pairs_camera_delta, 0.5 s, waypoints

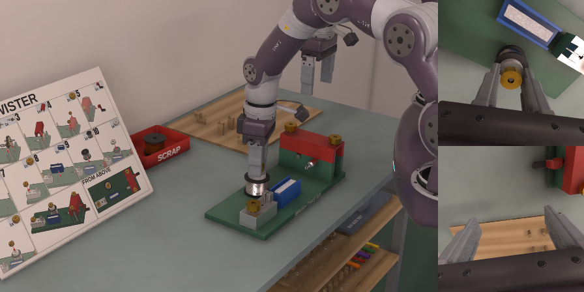R 240 -153 1785, -2 90 43, -55 35 -76, 94. L 83 45 1580, -2 90 43, -30 40 -86, 33. Base. Camera 790, 2 -90 -43

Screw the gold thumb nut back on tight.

R: position x=+0 y=+0 z=+0 | L: position x=+0 y=+1 z=+0 rotation rx=+0.1 ry=+0.1 rz=+0.0 grip=-8 | base forward=+0 left=+0 turn_left=+0.0
